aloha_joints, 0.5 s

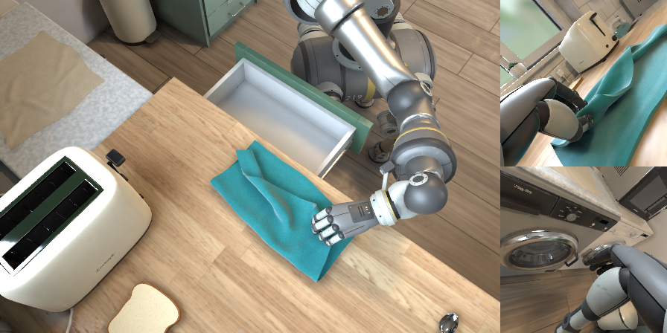R joints 136 17 -77 137 -114 115 -69, 550 23 910, 0 0 -100, 100 0 0, 81, tips 13 -10 103, 18 89 104, 3 89 105, -11 90 102, -24 88 86. L joints -14 50 101 73 111 -78 -53, 344 747 935, 46 5 -89, -88 -11 -46, 0, tips 17 -40 101, 19 -53 106, 4 -48 104, -11 -44 102, -23 -45 92. Torso joints 59. Camera 481 965 1696, -1 -43 -90, -99 9 -4
[-0.237, 0.872, 1.767, 1.269, 1.931, -1.353, -0.928, 0.00, 0.017, -0.040, 0.101, 0.019, -0.053, 0.106, 0.004, -0.048, 0.104, -0.011, -0.044, 0.102, -0.023, -0.045, 0.092, 2.375, 0.302, -1.345, 2.393, -1.995, 2.001, -1.213, 1.00, 0.013, -0.010, 0.103, 0.018, 0.089, 0.104, 0.003, 0.089, 0.105, -0.011, 0.090, 0.102, -0.024, 0.088, 0.086, 0.059]

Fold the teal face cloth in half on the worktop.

[-0.245, 0.892, 1.808, 1.182, 1.969, -1.450, -1.017, 0.00, 0.019, -0.071, 0.077, 0.016, -0.026, 0.093, 0.004, -0.038, 0.099, -0.011, -0.044, 0.102, -0.023, -0.046, 0.092, 2.375, 0.302, -1.346, 2.393, -1.995, 2.001, -1.213, 1.00, 0.013, -0.010, 0.103, 0.018, 0.089, 0.104, 0.003, 0.089, 0.105, -0.011, 0.090, 0.102, -0.024, 0.088, 0.086, 0.059]
